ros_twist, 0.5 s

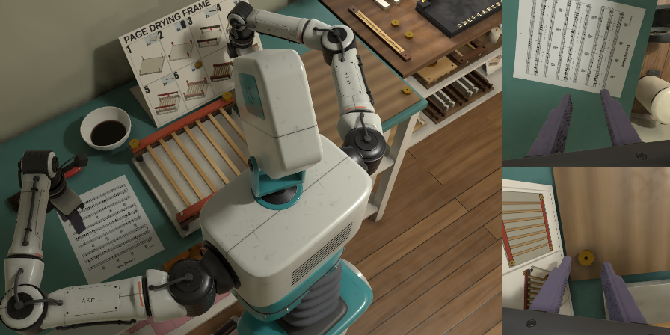R 588 -346 77, 0 0 -100, -92 38 0, 45. L 454 323 168, 0 0 -100, -99 -15 0, 42. Base. Camera -356 416 1438, 42 -35 -84, -66 -75 -2

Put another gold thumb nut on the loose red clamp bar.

right_twist: {linear: {x: 0.001, y: 0.000, z: -0.092}, angular: {x: 0.00, y: 0.00, z: 0.00}}
right_gripper: {position: 0.045}
left_twist: {linear: {x: 0.000, y: 0.000, z: 0.000}, angular: {x: 0.00, y: 0.00, z: 0.00}}
left_gripper: {position: 0.042}
cmd_vel: {linear: {x: 0.000, y: 0.000}, angular: {z: 0.000}}
